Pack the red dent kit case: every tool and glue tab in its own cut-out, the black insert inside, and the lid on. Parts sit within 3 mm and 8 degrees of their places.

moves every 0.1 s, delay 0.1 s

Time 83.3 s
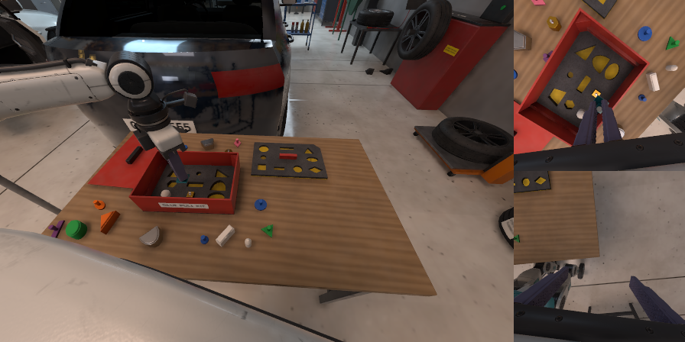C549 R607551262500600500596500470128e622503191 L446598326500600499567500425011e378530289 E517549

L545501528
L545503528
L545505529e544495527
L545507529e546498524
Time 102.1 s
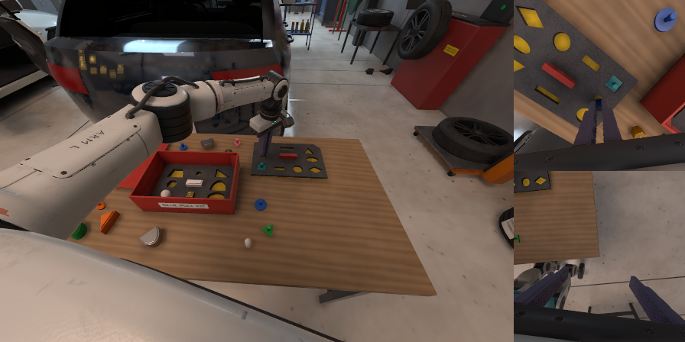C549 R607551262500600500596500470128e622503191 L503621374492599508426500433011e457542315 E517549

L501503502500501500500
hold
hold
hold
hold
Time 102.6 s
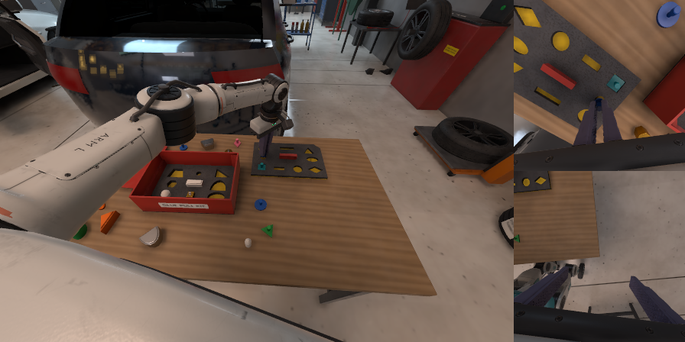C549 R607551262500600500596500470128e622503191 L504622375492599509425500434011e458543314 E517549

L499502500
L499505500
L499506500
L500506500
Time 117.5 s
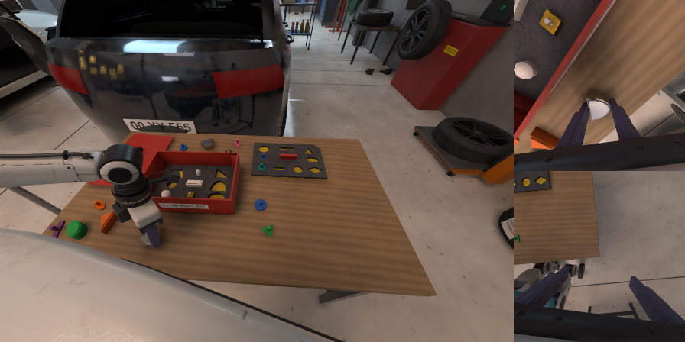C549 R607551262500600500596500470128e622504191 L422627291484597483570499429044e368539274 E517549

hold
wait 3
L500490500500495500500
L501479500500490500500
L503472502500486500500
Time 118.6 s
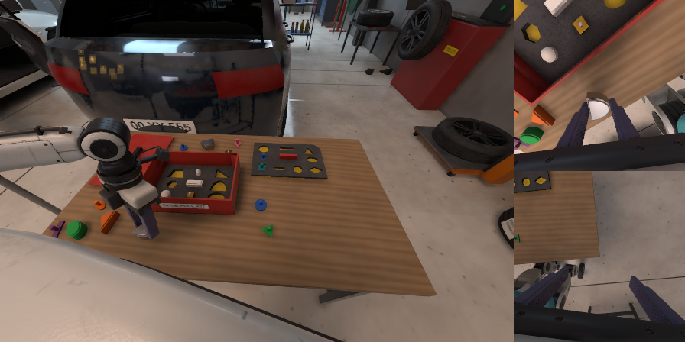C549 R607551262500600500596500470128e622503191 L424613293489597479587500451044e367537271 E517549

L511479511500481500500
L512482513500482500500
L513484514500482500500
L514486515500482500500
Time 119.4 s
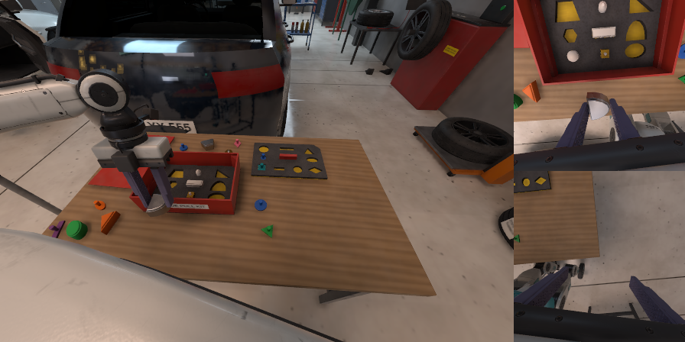C549 R607551262500600500596500470128e622503191 L435599304502597476600500506044e371533280 E517549

L517495519501482500500
L517497519501481500500
L517499519500481500500
L516501519500482500500
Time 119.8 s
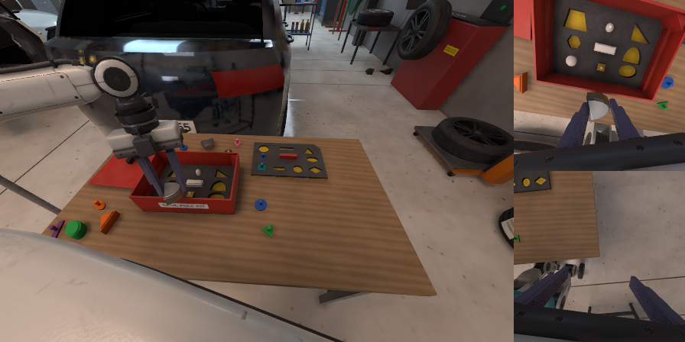C549 R607551262500600500596500470128e622503191 L443597313508597478594500534044e375531286 E517549

L516502519500482500500
L516503519501481500500
L516505518501481500500e508497509
L515507518500482500500e508498509
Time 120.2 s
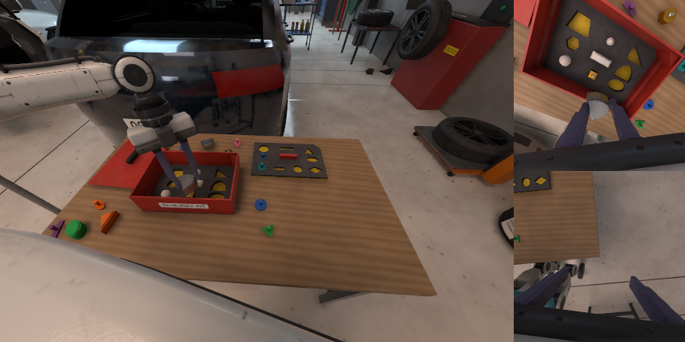C549 R607551262500600500596500470128e622503191 L450599321514597481580500559044e379531291 E517549

L514508518500482499500e509498509
L513510516500482500500e508501508
L513510515501481500500e507502507
L511512513501481500500
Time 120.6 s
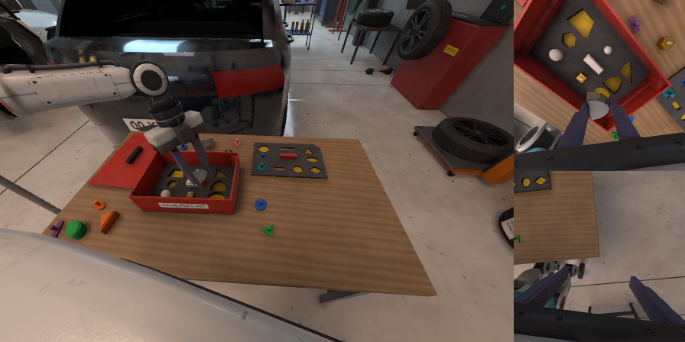C549 R607551262500600500596500470128e622503191 L457603329519597485561500579044e383530295 E517549

L510513513500482500500
L509516511500482500500
L508516510500482499500
L506517507500482499500
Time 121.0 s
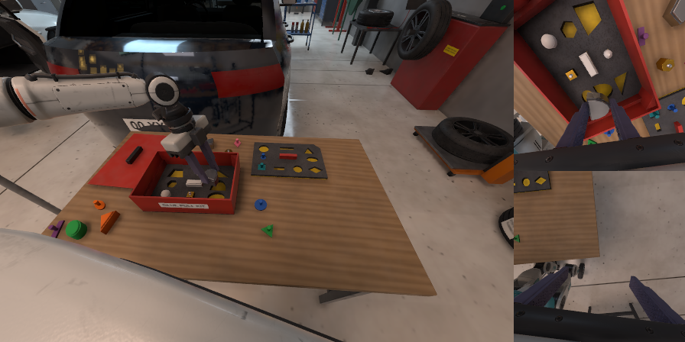C549 R607551262500600500596500470128e622503191 L461610335521597492536500593044e386532298 E517549

L504517506500482500500
L502514504500485500500
L501510502501490500500
L500506500500494500500
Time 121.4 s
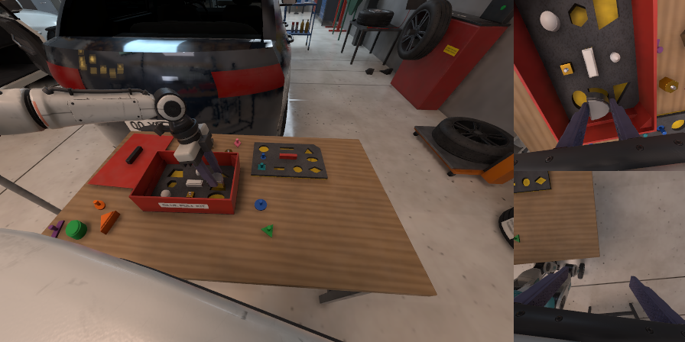C549 R607551262500600500596500470128e622503191 L463617337523597497510500599044e387535298 E517549

L500503500500497500500
hold
hold
hold
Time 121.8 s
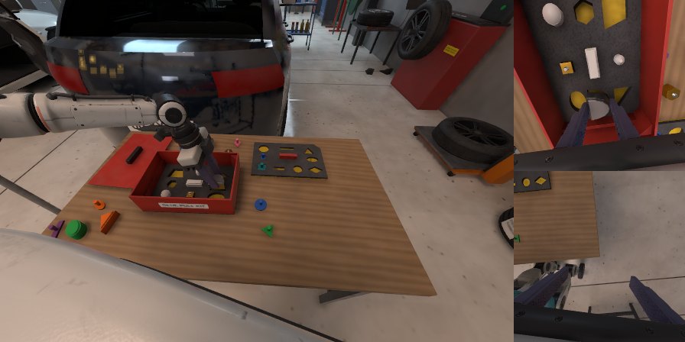C549 R607551262500600500596500470128e622503191 L463620338523597499504500600044e387535298 E517549

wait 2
L500500500
L500503500
L500504500
L500504500
L500504500e500499501
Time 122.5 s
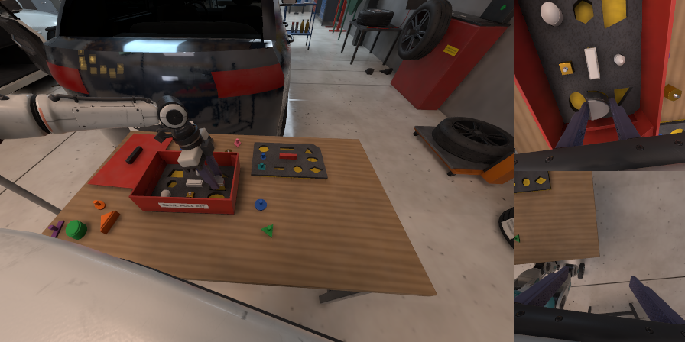C549 R607551262500600500596500470128e622503191 L463621338523597499504500600044e387536299 E517549

L500504500e500499501
Le500500500
hold
hold
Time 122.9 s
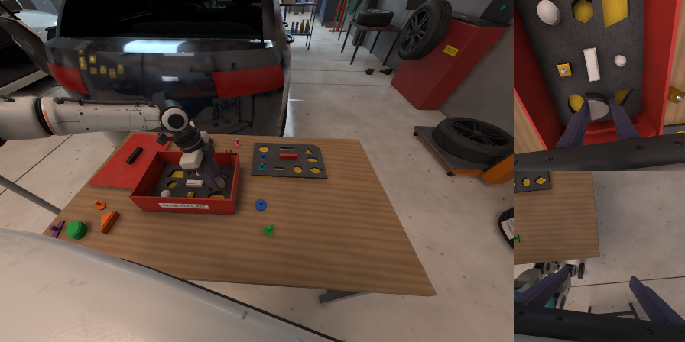C549 R607551262500600500596500470128e622503191 L463623338523597499504500600044e387536299 E517549

hold
L500498500500500499500
L500501500
L500505500
L501507500500500500515
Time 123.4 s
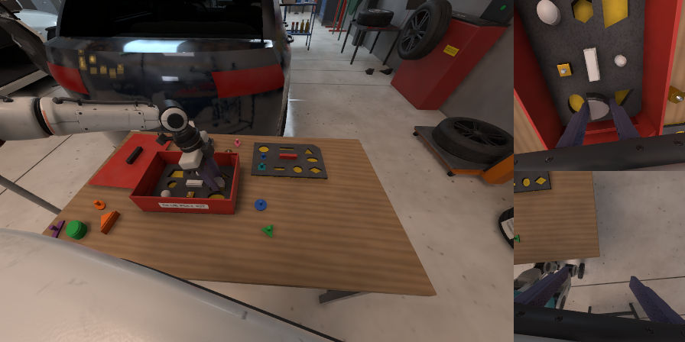C549 R607551262500600500596500470128e622503191 L463623338524597499504500600044e387536299 E517549

L501503500500500500505
hold
hold
hold
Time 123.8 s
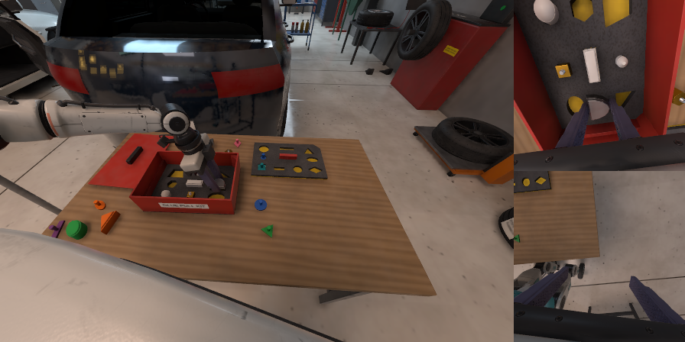C549 R607551262500600500596500470128e622503191 L463625338524597499504500600044e387537299 E517549

hold
hold
hold
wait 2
L497486499500498501500
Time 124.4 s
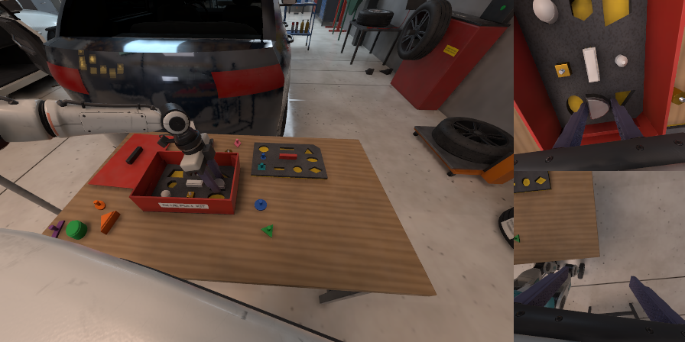C549 R607551262500600500596500470128e622503191 L464625338524597499504500600049e387537299 E517549

L493471498500495502500
L482464493500492503500
L468466488499490504500
L458473484499490504500
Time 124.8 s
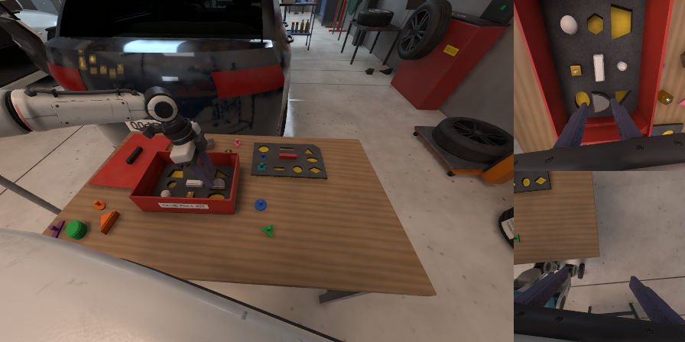C549 R607551262500600500596500470128e622503191 L458613336521598501495500600049e383534295 E517549

L453481482499491503534
L450487481499492503500
L449491480499493503500
L448494479499493503500
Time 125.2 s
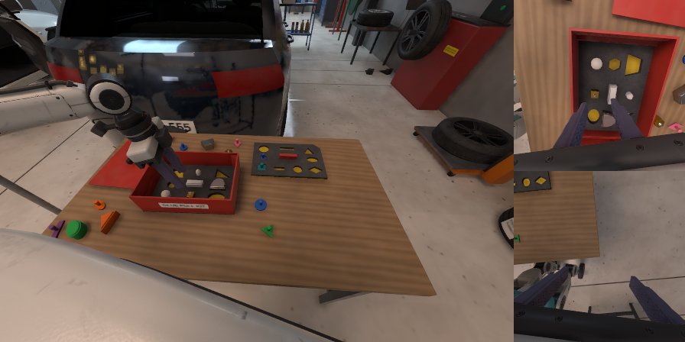C549 R607551262500600500596500470128e622503191 L437605328516599503482500598059e371534279 E517549

L448497479499493503500
L448499480499494503500e488512455
L449501480498494503500e490515456
L449503480498493503500e494516458
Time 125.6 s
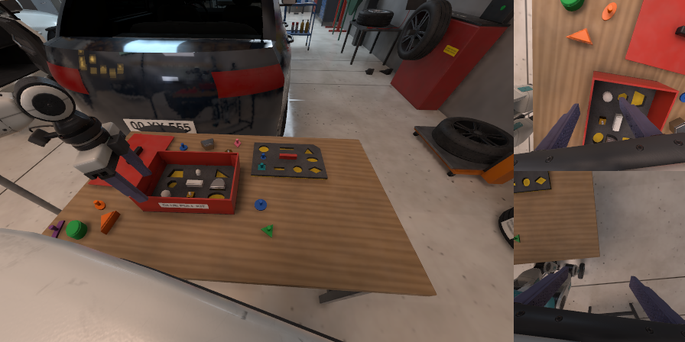C549 R607551262500600500596500470128e622503191 L414603319512599504472499596083e362539258 E517549

L448504479499493503500e497511458
L449506479499493503500e499507460
L449508479498493503500e501507464
L449510481498493504500e503508470
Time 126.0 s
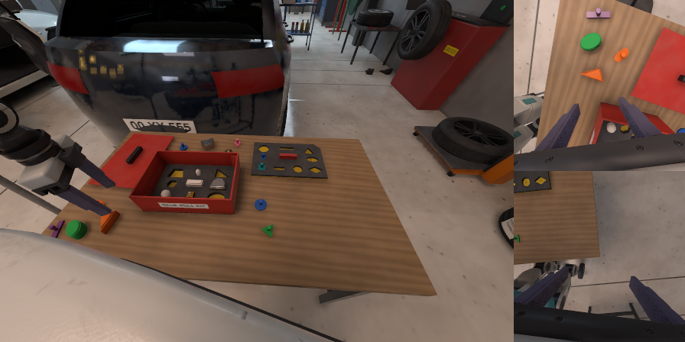C549 R607551262500600500596500470128e622503191 L392605310509600504462500592083e360544239 E517549

L450512481498492504500
L453517481498491504500
L456521482498490504500
L469520488498491503500
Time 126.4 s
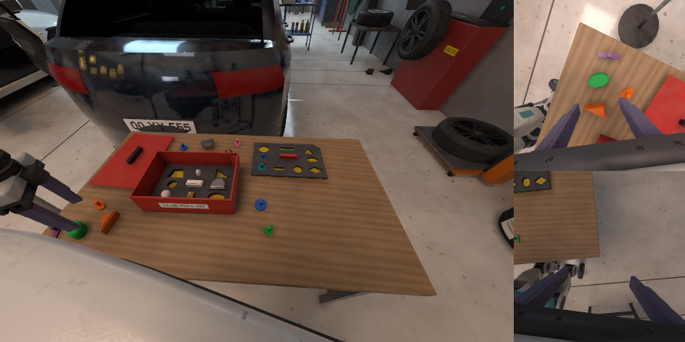C549 R607551262500600500596500470128e622503191 L370612301503600502450500587083e362546226 E517549

L483517494499492503500e501502497
L492512497499495503500e501504497
L496507498500498501500e501503499
L499503499500499500500e500500500
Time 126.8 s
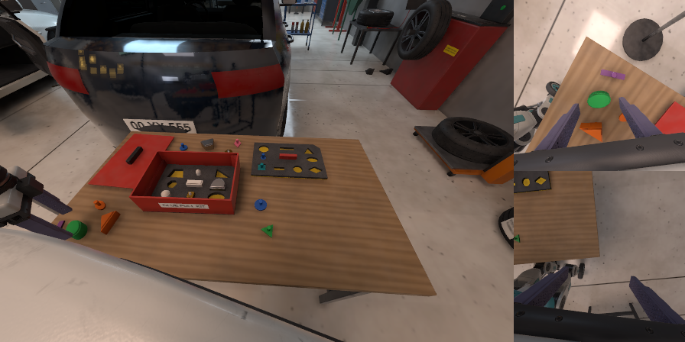C549 R607551262500600500596500470128e622504191 L363619298500600500442500581083e362547223 E517549

hold
hold
hold
hold
L500509500
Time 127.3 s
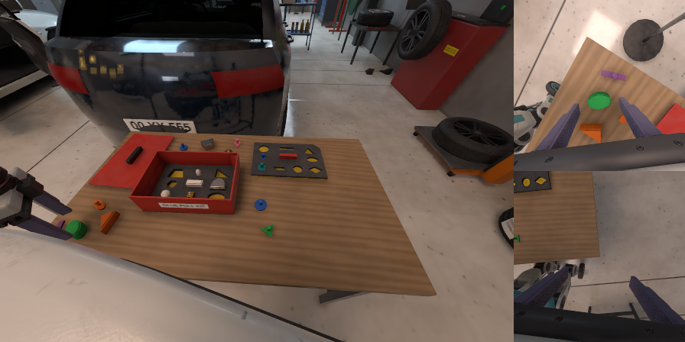C549 R607551262500600500596500470128e622503191 L363619298500600500441500581083e363547223 E517549

L499518500
L499520500500499500500
L500516500
L500509500
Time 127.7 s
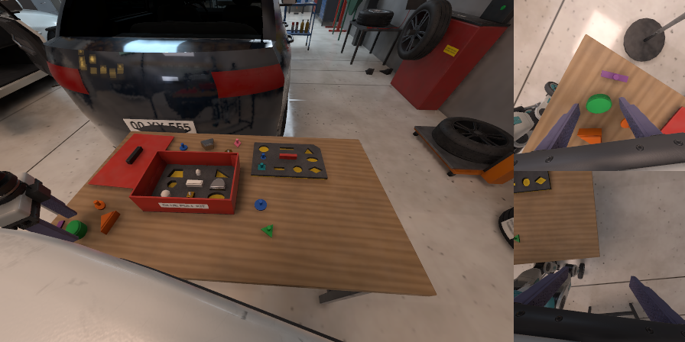C549 R607551262500600500596500470128e622503191 L363625298500600500441500581083e362547224 E517549

hold
hold
L500500499500500500460
L500500499500500500460
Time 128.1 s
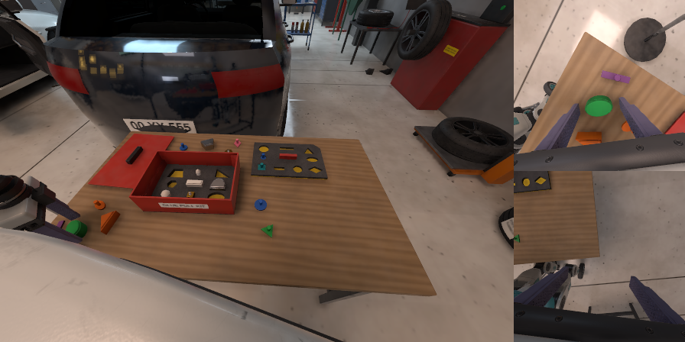C549 R607551262500600500596500470128e622503191 L363627298500600500441500581083e362547224 E517549

L500500500500500500460
hold
L500500500500500500460
L500500500500500500460
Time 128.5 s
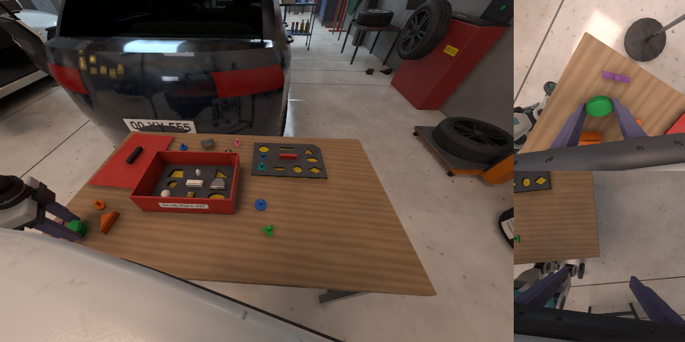C549 R607551262500600500596500470128e622503191 L363627298500600500441500581055e362547224 E517549

L500500500500500500490
L500500500500500500490
L500500500500500500490
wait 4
L501492500500505500500
L502484501500509500500
L506480502500513500500e500500499
L509478502500517500500
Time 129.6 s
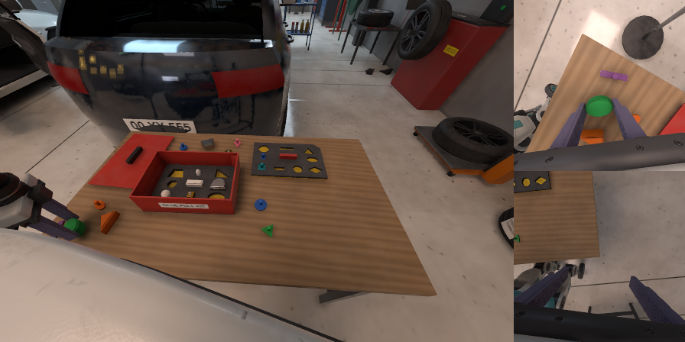C549 R607551262500600500596500470128e622503191 L363624298500600500446500584055e362546224 E517549

L513478504500518500500
L518480505499518500500
L522481506499518500500
L525481507500518500500
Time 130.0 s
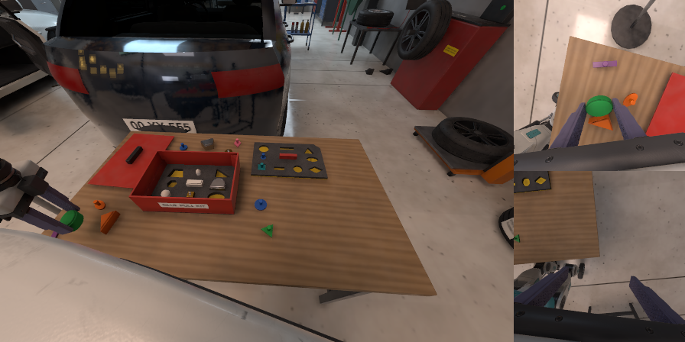C549 R607551262500600500596500470128e622503191 L369615300500600500471500596055e362545225 E517549

L528482508500518500500e498501514
L531483508500518500500
L534485509500518499500
L536486509499518499500
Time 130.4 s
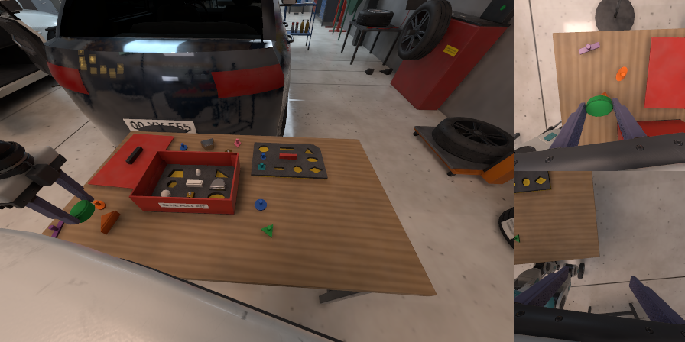C549 R607551262500600500596500470128e622503191 L381607303499600500498500600055e361544231 E517549

L537487510499518500500
L539488511500518500500
L540490511500517499500
L541492511500517499500
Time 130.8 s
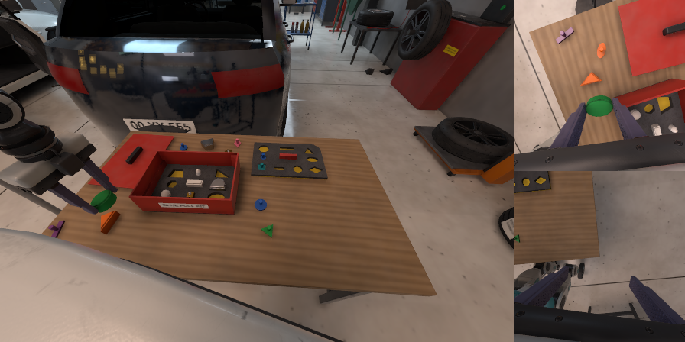C549 R607551262500600500596500470128e622503191 L400600308499600500529500596055e360540247 E517549

L541493512500518500500
L542494512500518500500
L542496512500518499500
L541498511500518499500
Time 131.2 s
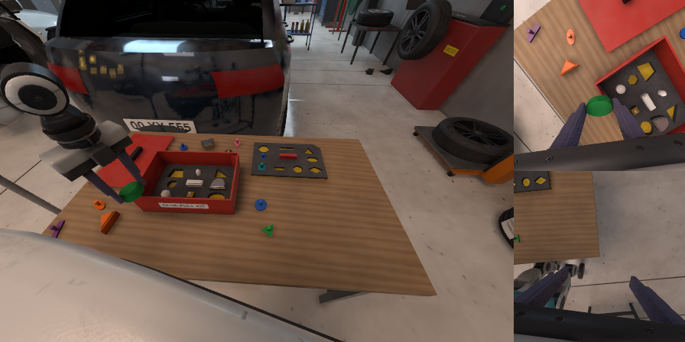C549 R607551262500600500596500470128e622503191 L416598313499600499551501586055e363537261 E517549

L540500511500518499500
L539502511501518499500
L538504511501518499500e520490533
L536506510500518500500
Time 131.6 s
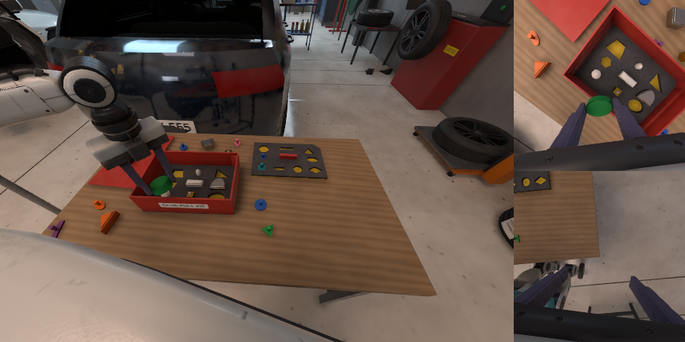C549 R607551262500600500596500470128e622503191 L434598318499600500573501569055e370534278 E517549

L534508510500518500500
L532512508500518499500
L529514508500518499500
L526515507501518499500
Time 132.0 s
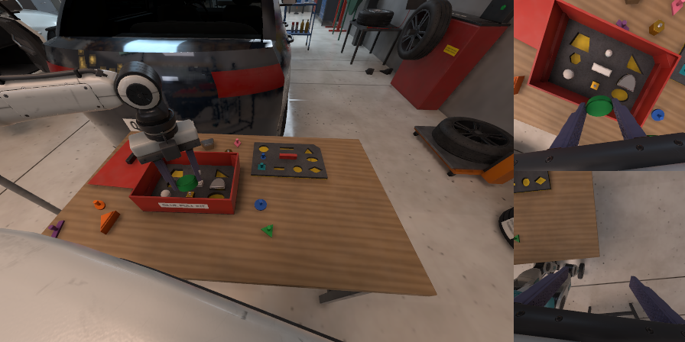C549 R607551262500600500596500470128e622503191 L451602322499600499590501543055e383531295 E517549

L523518506501518499500
L519521505500517500500
L515523504500517500500
L511524504500517500500
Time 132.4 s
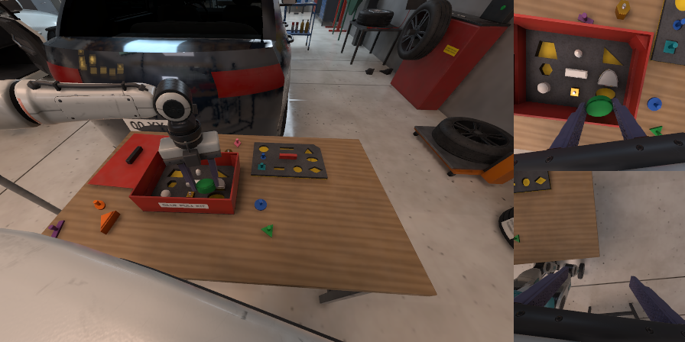C549 R607551262500600500596500470128e622503191 L460611325499600499599501517055e391534302 E517549

L506521502501514499500
L503516501501510499500
L501510500500506500500e501501502
L501505500500503500500e502499502
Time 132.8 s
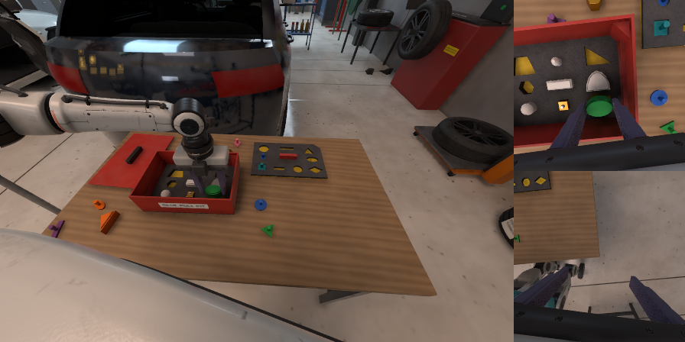C549 R607551262500600500596500470128e622503191 L463619325500600500600500498055e393536303 E517549

Le501497499
L500500500
hold
hold
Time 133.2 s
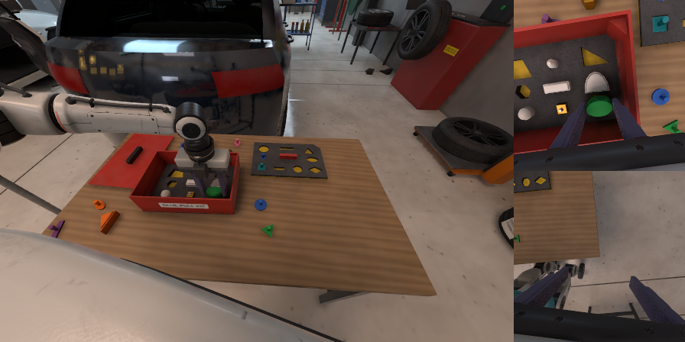C549 R607551262500600500596500470128e622503191 L463620325500600500600500496055e393535304 E517549

hold
L499502500
L499504500
L500506500
L500506500
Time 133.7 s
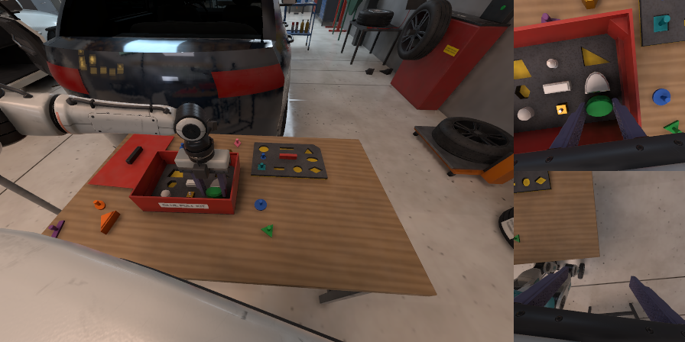C549 R607551262500600500596500470128e622503191 L463621326500600500600500496055e393536303 E517549

L500505500
L500504500
L500503500
hold
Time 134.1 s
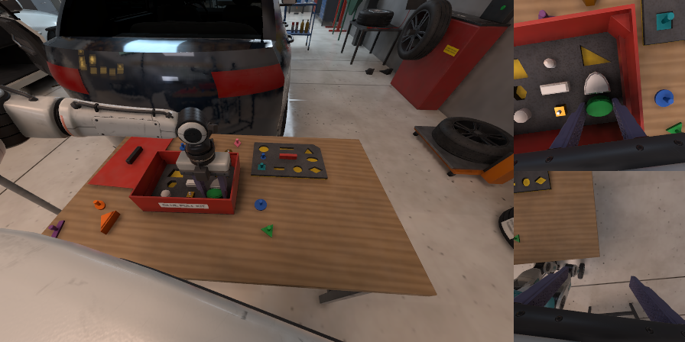C549 R607551262500600500596500470128e622503191 L463623326500600500600500496055e393537304 E517549

hold
hold
L500503500
L500507500500500500514
L500506500500500500505
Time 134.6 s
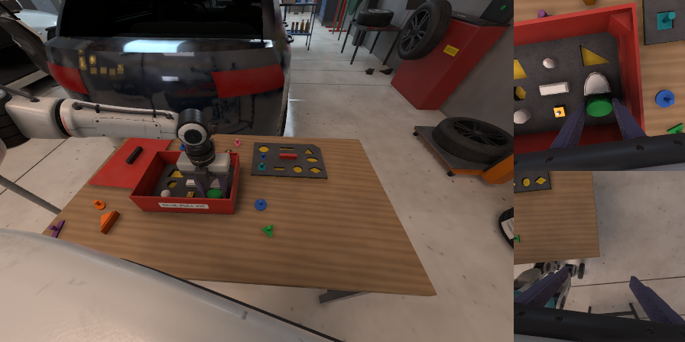C549 R607551262500600500596500470128e622503191 L463624326500600500600500496055e393537304 E517549

hold
hold
hold
hold
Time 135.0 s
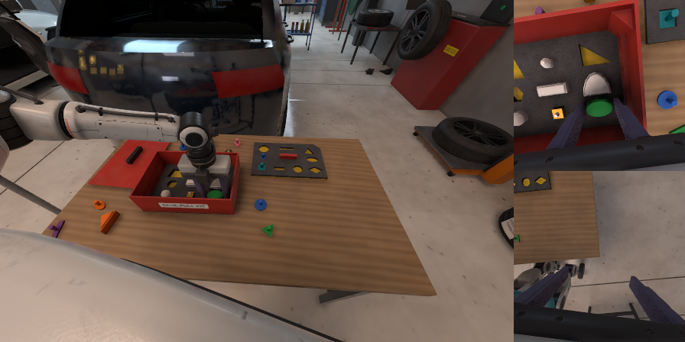C549 R607551262500600500596500470128e622503191 L463626326500600500600500496060e394538304 E517549

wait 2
L500486500
L498472499
L487465497
L475465494500501500500
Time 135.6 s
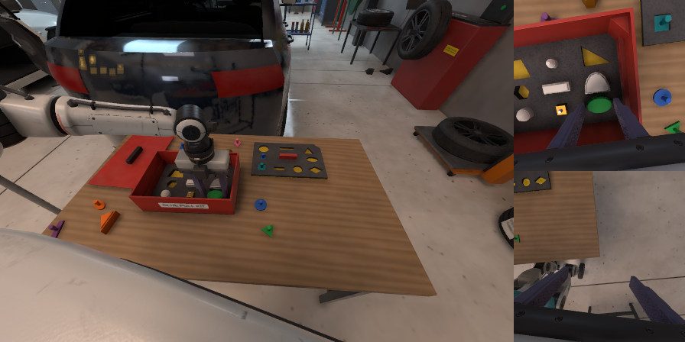C549 R607551262500600500596500470128e622503191 L462620325500600500600500496060e392536303 E517549

L463472491499502500500
L455481489
L452487489500501501500
L451490489500501501500
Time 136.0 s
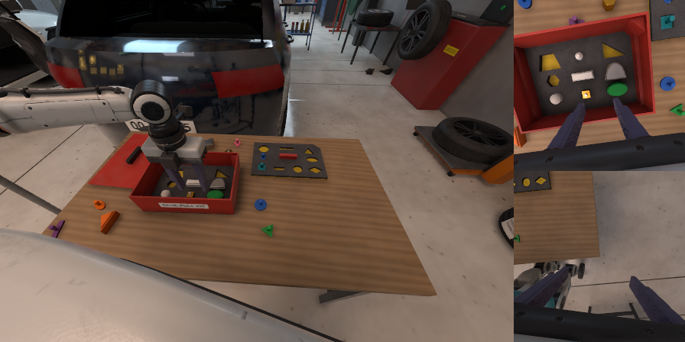C549 R607551262500600500596500470128e622503191 L447607322500600500600500494060e379533291 E517549

L450494488
L450496488499501500500
L450498488500502500500
L451500488
